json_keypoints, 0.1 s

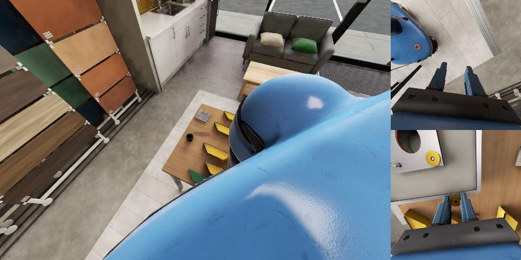R 123 -633 99, 1 1 -100, -43 90 0, 24. L 90 532 31, 0 0 -100, 38 93 0, 40. Base. Camera 83 -46 854, 41 -36 -84, -66 -75 0
{"right": {"points": [121.5, -634.1, 218.9, 132.6, -653.2, 98.9, 113.7, -613.5, 98.9]}, "left": {"points": [90.2, 531.8, 150.8, 101.6, 559.8, 30.8, 78.9, 504.1, 30.8]}, "base": [0.0, 0.0, 0.000]}

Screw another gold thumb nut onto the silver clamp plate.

{"right": {"points": [71.9, -668.4, 226.6, 78.1, -676.9, 106.6, 66.8, -660.4, 106.5]}, "left": {"points": [90.4, 531.7, 150.8, 101.7, 559.7, 30.9, 78.9, 504.1, 30.8]}, "base": [0.1, 0.1, 0.000]}
